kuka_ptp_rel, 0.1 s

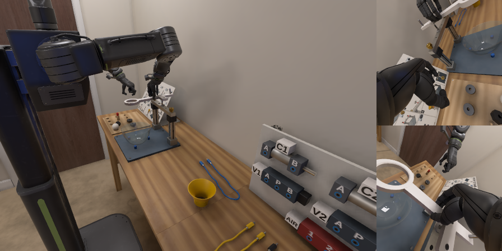R joints 100 2 -117 82 124 -32 -30, 462 155 266, -1 -1 -100, -2 100 -1, 19, tips 13 23 104, 18 54 106, 4 54 105, -11 54 102, -23 50 92. L joints 86 94 -110 107 114 -39 -51, 404 407 216, 0 0 -100, -70 71 0, 22, tips 13 -15 90, 14 -63 91, 5 -37 62, -8 -33 56, -18 -33 50. Torso joints 847. Base. Camera 59 -813 590, 50 75 -44, 83 -55 2

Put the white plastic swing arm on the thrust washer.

R: PTP_REL {A1 -0.54, A2 0.38, A3 0.54, A4 -0.53, A5 0.30, A6 -0.80, A7 -0.99}
R: GRIP(3.3)
